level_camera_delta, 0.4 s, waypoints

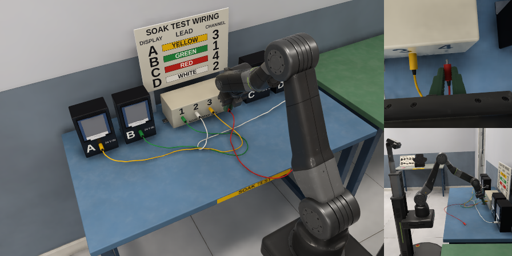R 107 828 1094, -17 92 36, 90 0 43, 12. Base. Camera 881, -3 65 76, 100 5 0

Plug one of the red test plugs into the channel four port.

R493499516500500500488 B500500500
